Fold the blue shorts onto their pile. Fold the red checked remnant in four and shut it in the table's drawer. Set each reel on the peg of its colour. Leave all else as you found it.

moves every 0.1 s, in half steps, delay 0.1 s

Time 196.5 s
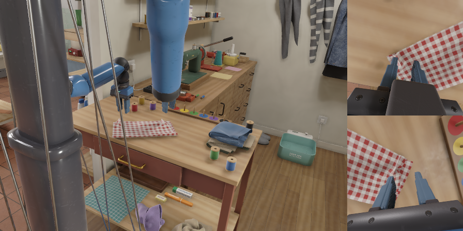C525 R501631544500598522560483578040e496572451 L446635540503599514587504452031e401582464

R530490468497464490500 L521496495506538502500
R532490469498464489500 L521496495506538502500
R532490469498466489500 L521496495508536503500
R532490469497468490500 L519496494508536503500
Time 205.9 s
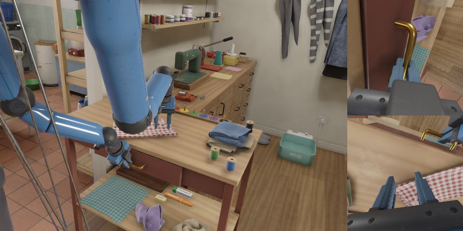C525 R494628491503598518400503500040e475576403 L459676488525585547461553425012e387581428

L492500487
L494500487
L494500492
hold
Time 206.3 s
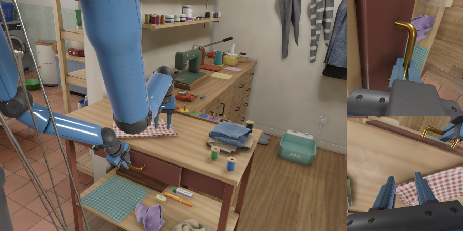C525 R494628491503598518400503500040e475576403 L458676486525585547461553425012e385581426

hold
hold
L493500489
L490500481499500504500
L486500474497500503500
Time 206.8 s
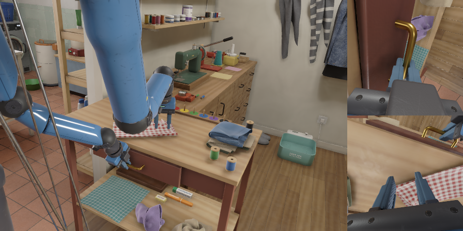C525 R494628491502598518400503500040e475576403 L457676486525585547461553425012e384581426

L484500469496502505500
L479500463494502504500
L478500460494502504500
L477500458494502504500
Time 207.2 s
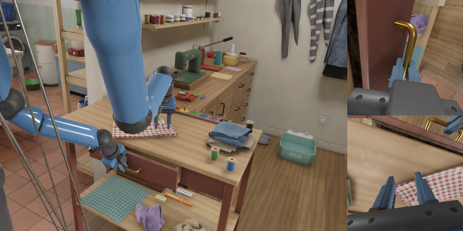C525 R494628491502598518400503500040e475576403 L454676480524586545461551423012e380582423

L476502455494502506500
L476502455494502506500
L474502453494502506500
L476502455494502506500
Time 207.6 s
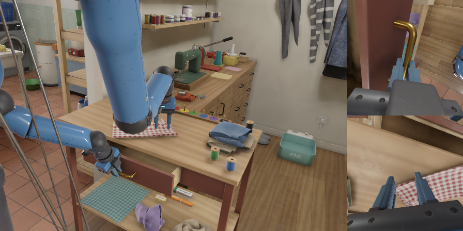C525 R494628491502598518400503500040e475575403 L449676471522589541460547421012e374582420

L477502458494502506500
L477502458494502506500
L478502460494502504500
L480502465494502504500
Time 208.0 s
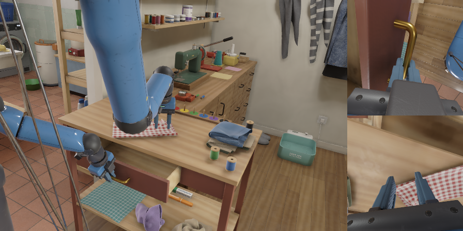C525 R494628491502598518400503500040e475576403 L445676462520591537459542419012e368582418

L483502471494502504500
L487502476
L489502483
L493502489499502504500
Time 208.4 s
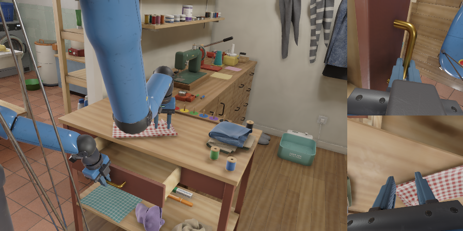C525 R494628491503598518400503500040e475575403 L442676456519592534458539418012e364582417

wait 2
L498502499
hold
L494502492497502503500
L491502484494502504500
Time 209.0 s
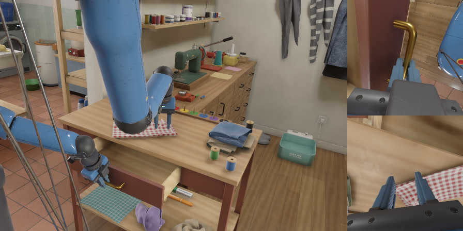C525 R494628491503598518400503500040e475576403 L441676455519592534458538418012e363582417

L487502476492502506500
L485502471491502507500
L482502468490502509500
L480502465490502509500
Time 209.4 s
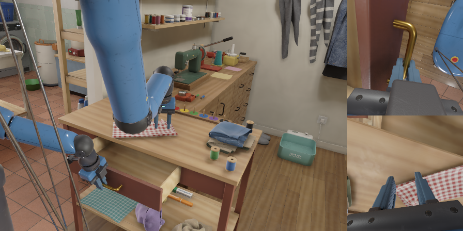C525 R494628491503598518400503500040e475576403 L439676450516594529457533416012e361581417

L482502468491502507500
L483502471491502507500
L485502471492502506500
L485502471494502506500
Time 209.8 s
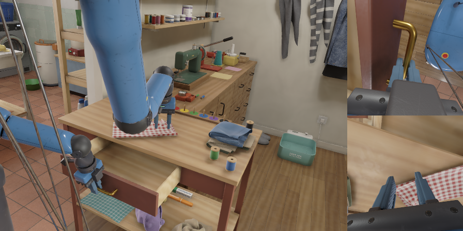C525 R494628491503598518400503500040e475576403 L435676444512597523456526414012e359581417

L485502471494502504500
L484502473494502504500
L484502473494502504500
L484502473494502504500
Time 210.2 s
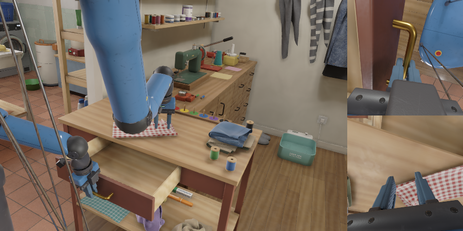C525 R494628491503598518400503500040e475576403 L432676438510598519455522413012e357581417

L485502476494502504500
L487502478494502504500
L490502481
L492502487497502503500
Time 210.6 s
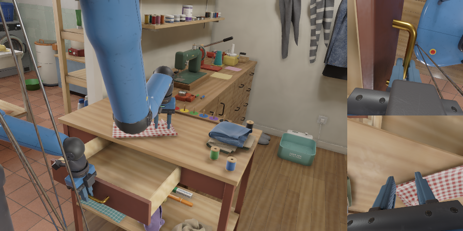C525 R494628491503598518400503500040e475576403 L430676433509598515455517412012e354580418

hold
L497502497
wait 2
R498500499500500500505 L497502497499502502514
L498502499499502502513
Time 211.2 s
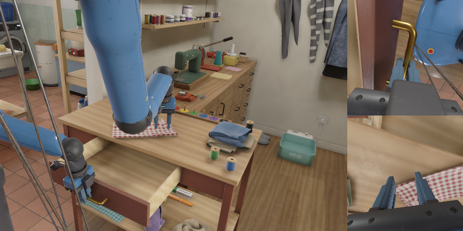C525 R494628491503598518400503500040e475576403 L429676432508599514455517412012e354580418

L498502499
hold
R500498500500500500505
R502500501500500500497
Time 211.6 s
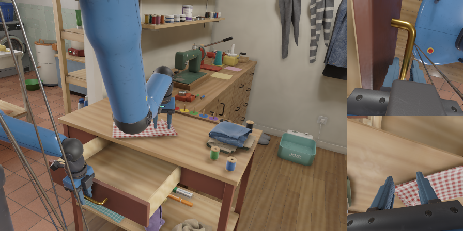C525 R494628491503598518400503500045e475576403 L429676432508599514454516413025e354580418

hold
R500500500
R498498499500500500507
hold
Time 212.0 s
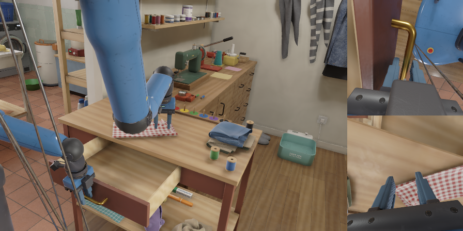C525 R494628491502598518400503500042e475575403 L429676432508599514454516413025e354580418

L500496500
L499490497
L498480495
L496470494
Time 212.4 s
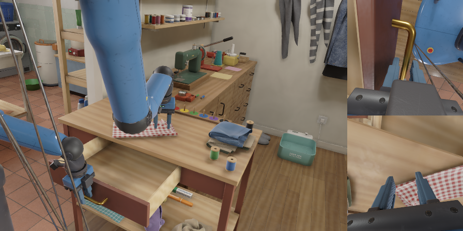C525 R494628491502598518400503500042e475575403 L429675431508599514454516413025e354580418

L496464494
L498460493
L499456497
L498452506
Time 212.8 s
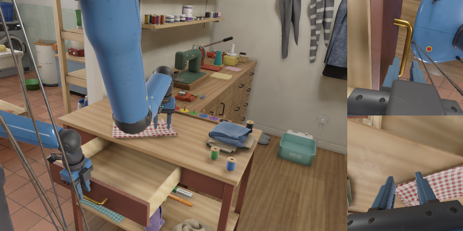C525 R494628491502598518400503500042e475575403 L428666430508599514454516413025e350579418

L495448513502502501500
L493446519502504501500
L494446523502506501500
L493448527504506501500
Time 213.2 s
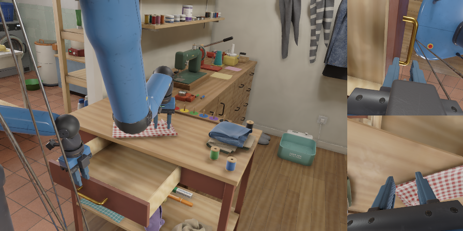C525 R494628491502598518400503500042e475575403 L427655433508599514452516414025e346578417

L492452533504506501500
L493458538502508501500
L494460547504510501500
L494462557504512501500
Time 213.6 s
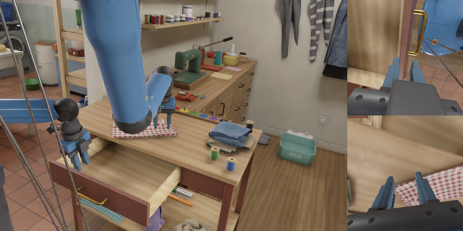C525 R494628491502598518400503500042e475575403 L425644441508598516447518417025e344577413

L497462569503514503500
L498464576505516504500
L501464581505518504500
L501466587504518506500
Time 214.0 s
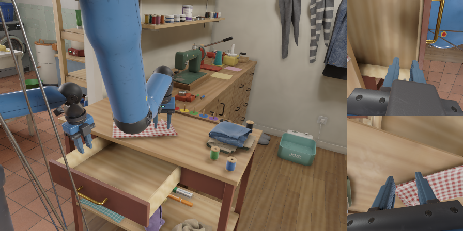C525 R494628491503598518400503500042e475576403 L425635459508598517436519425025e352579407

L506468591504518506500
L508470590504518506500
L511472589504518506500
L514474586504518506500
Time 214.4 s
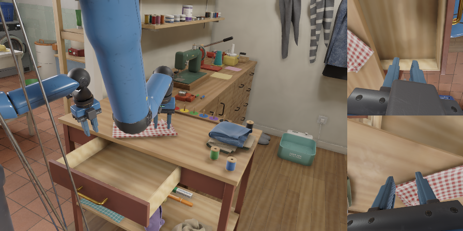C525 R494628491503598518400503500042e475576403 L426629476507598518427518434025e362581410

L519478579505518504500
R499498504 L523480572503516503500
R494496506500498500500 L527480567503514503500
R490492511500496500500 L530482564502514505500
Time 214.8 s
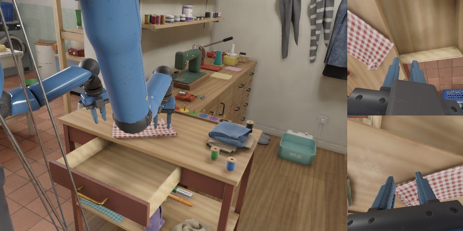C525 R494628492502598518400503500042e475575403 L430625493507598519418517445025e374582421

R486490516502496501500 L535486561501514504500
R483488519502496501500 L539486563501512504500
R481486523502494501500 L544486562501514504500
R481484525504492501500 L546486563499514504500
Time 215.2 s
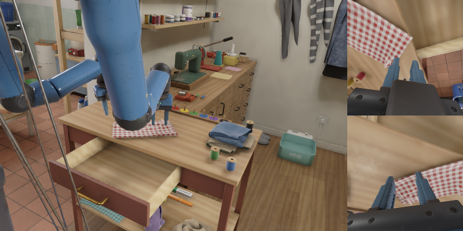C525 R490625495502598519400502496042e475574405 L438622507505598519413514453025e384580434

R477484528504492501500 L546486563498514506500
R475484529504494501500 L546486563498514506500
R475482529503494503500 L548488562498512506500
R475482529503492503500 L547488559498512506500
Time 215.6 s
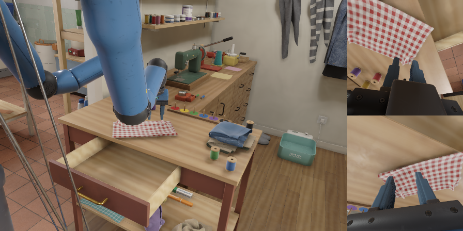C525 R485622501500598521400502491042e474573410 L449619521503599517407509463025e396574448

R475482529504492501500 L546488555498512506500
R475482527504492501500 L545488552499512504500
R478482526504492501500 L542490549497512503500
R479486524502494501500 L538490543497510503500
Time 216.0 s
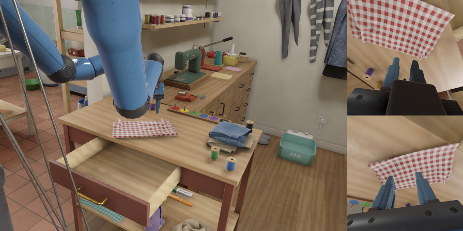C525 R479618509497597524401500484042e473569415 L460617535500599514404504473025e409561465

R479486522502494501500 L535492540499508504500
R483488519 L530494536499508504500
R486490514502496501500 L523494530499506502500
R490492511502496501500 L520494522499504502500
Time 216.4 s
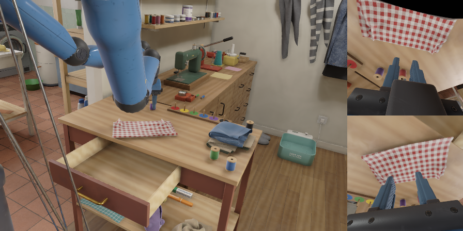C525 R476616513496597525402500481042e472568419 L466616542498599512402501478025e416551472

R494494506 L512494513
R497496503
hold
hold
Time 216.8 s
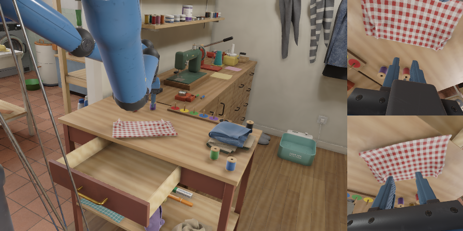C525 R475615514495597525402500480042e472567420 L468615544497599512402500479025e419544476

L500500500
L500500500500502500500
hold
hold
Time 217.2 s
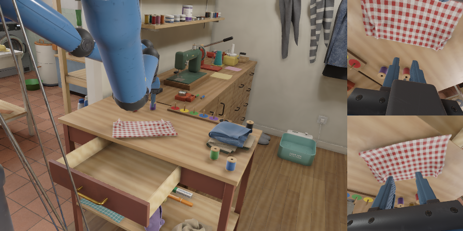C525 R475615514495597525402500480042e472567420 L468615544498599512402500480025e419545476

R498502499 L500502500
R498514499e501516498 L500514500e500516500
R501528498e501532498 L500528500e499534497
R501542498e501542498 L501542498e499544497
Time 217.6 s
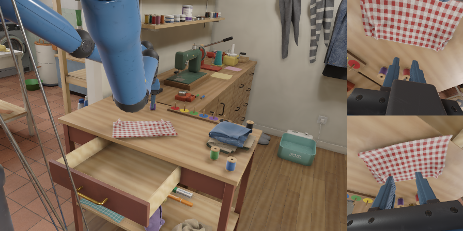C525 R475618514495597525402500480042e472570420 L468619544498599512402500480025e419548476

R499550502e501542498 L502550501e500540500
R500552500e501544498 L500552500e501540503
R500544500e501542498 L500544500e500542500
R500540500e501542498 L500540500e498542499
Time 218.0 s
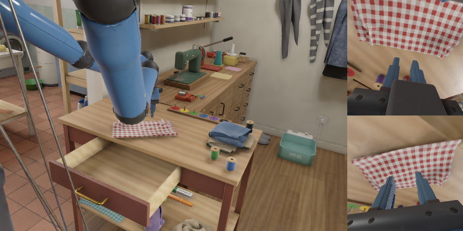C525 R475628514495597525402500480042e472577420 L468628544497599512402500480025e420555476

R500540500e500542500 L498542499e500544500
R500542500e501544498 L498542499e498544499
R500542500e501542498 L500542500e498544499
R500538500e501542498 L500538500e499544497
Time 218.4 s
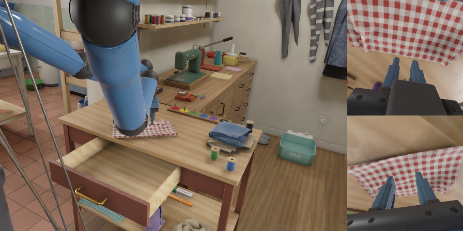C525 R475639514495597525402500480042e472589420 L468639544498599512402500480025e420566476

R500528500e500542500 L500530500e499546497
R499514497e500526500 L501514498e499530497
hold
hold
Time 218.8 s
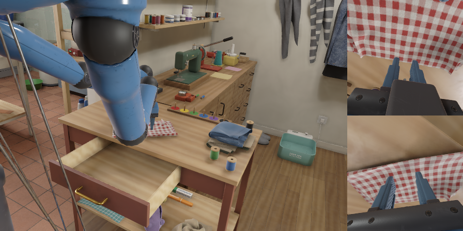C525 R475643514495597525402500480042e472595420 L468643544498599512402500480025e419573476

hold
hold
R499506502 L499506502500500500517
R497512501 L497514501
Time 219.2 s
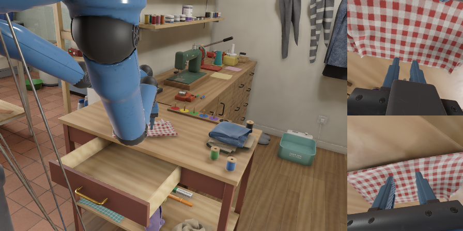C525 R475643514495597525402500480042e472595420 L468643544498599512402500480025e419573476

R496516501 L496518501
R496520499 L496520499
R498520499 L498518499
R498516499 L498518499
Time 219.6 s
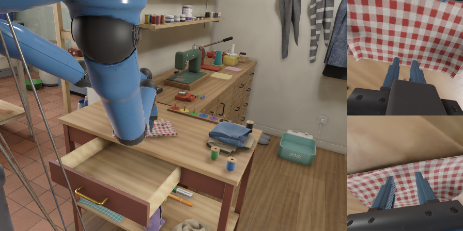C525 R474647514495597525402500480042e471595420 L468648544498599512402500480030e420571477

R498512499 L498514499
R500512500502500501500 L500510500
R500510500 L499508502
R501508498 L500508500
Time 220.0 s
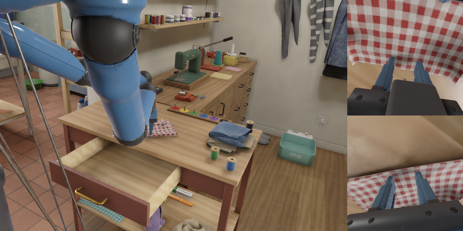C525 R474650514495596526402500480042e471595419 L467650544498599512402500480042e420571478

R501506498 L500506500
R500504500
L500502500
L500502500500498500500
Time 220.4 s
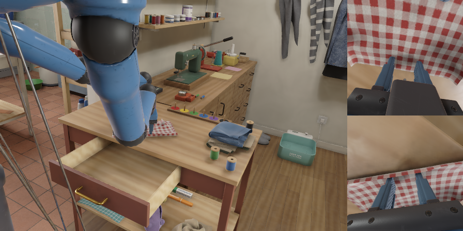C525 R474650514495596526402500480042e471595419 L467651544498599512402500480042e421569478

hold
hold
R500504500500500500497 L500504500500500500497
hold
hold
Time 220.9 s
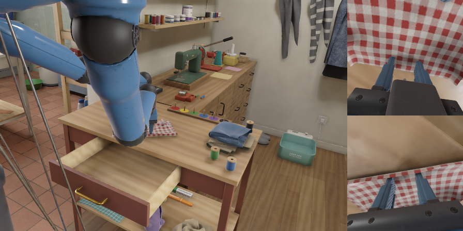C525 R474650514495596526402500480042e471595419 L467651544497599512402500479042e421569479

hold
R500504500498500499497
hold
R500504500500500500497
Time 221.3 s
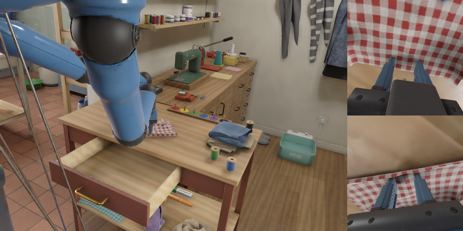C525 R474650514495596526402500480036e471595419 L467651544497599512402500479042e421569479

hold
R500504500500500500497 L500504500500500500497
hold
R500504500500500500497 L500504500500500500497
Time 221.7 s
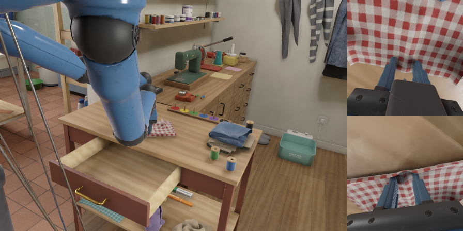C525 R474650514495596526402500480031e471595419 L467651544497599512402500479036e421568479

hold
R501504498500500500497 L500504500500500500497
hold
R502504501498500499497 L498504499500500500497
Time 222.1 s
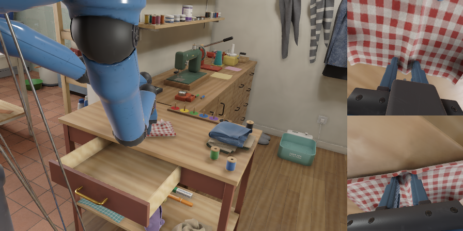C525 R474650514495596526402500480025e471595419 L467651544497599512402500479031e421568479

hold
R500504500500500500497 L500504500500500500497
hold
R500504500500500500497 L500504500500502500497
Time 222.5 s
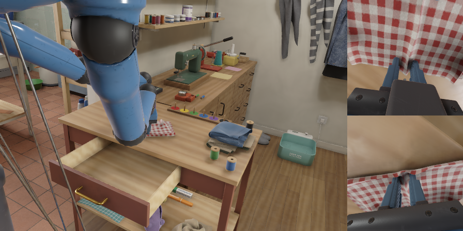C525 R474650514495596526402500480020e471595419 L467651544498599512402500479026e421569478

hold
R500504500500500500497 L498504499500500500497
hold
R501504498500500500497 L500504500500500500497
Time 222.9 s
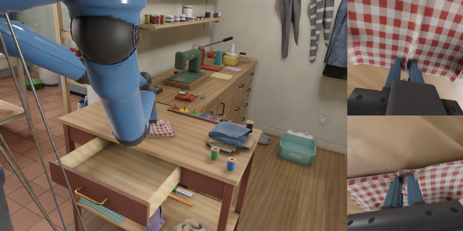C525 R474650514495596526402500480015e471595419 L467651544498599512402500480020e420569478

hold
R502504501498500499497 L500504500500500500497
hold
R500504500500500500497 L500504500500500500497
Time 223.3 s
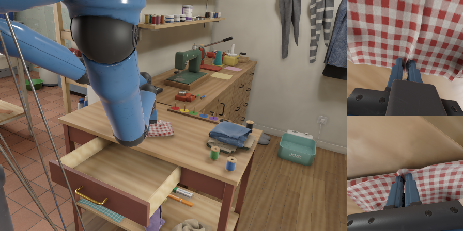C525 R474650514495596526402500480008e471595419 L467651544498599512402500480015e421569478

hold
L500504500500500500497
hold
L500504500500500500497
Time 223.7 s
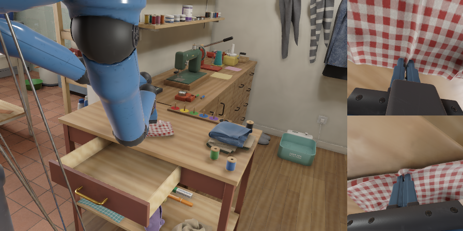C525 R474650514495596526402500480002e471595419 L467651544498599512402500480008e421569478

hold
L500502500500500500497
L500500500
hold
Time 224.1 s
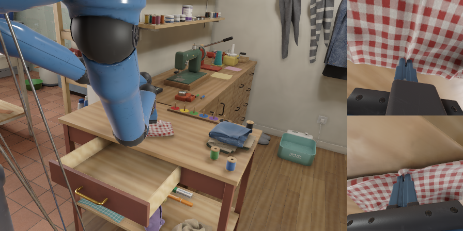C525 R474650514495596526402500480002e471595419 L467651544498599512402500480002e421569478

L500498500500500500504
hold
hold
hold
